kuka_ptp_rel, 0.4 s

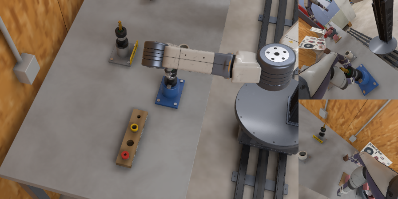R joints 116 16 -89 113 -100 93 -83, 450 37 297, 0 0 -100, 100 0 0, 96, tips 15 -12 123, 21 106 124, 4 106 125, -13 107 122, -28 104 102. L joints 103 66 -112 70 135 -88 -99, 511 435 146, 0 0 -100, 14 99 0, 35, tips 16 -21 124, 24 -71 125, 6 -72 125, -10 -43 56, -22 -42 51. Torso joints 729. Camera 366 1176 1184, 15 -50 -85, -97 -26 -2

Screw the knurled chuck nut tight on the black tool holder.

R: PTP_REL {A1 -0.09, A2 -0.04, A3 -0.09, A4 -0.04, A5 -0.11, A6 -0.06, A7 0.01}
L: PTP_REL {A1 3.27, A2 8.89, A3 -1.30, A4 11.15, A5 -2.20, A6 16.79, A7 23.55}
L: GRIP(53.0)
L: SET_thumb({thumb_x -1.5, thumb_y 11.2, thumb_z -0.7})
L: SET_index({index_x 0.0, index_y -6.9, index_z 0.2})
L: SET_middle({middle_x -1.5, middle_y -8.1, middle_z 0.2})
L: SET_ring({ring_x 0.5, ring_y 0.5, ring_z 3.7})
L: SET_little({little_x 0.3, little_y 2.1, little_z 2.2})
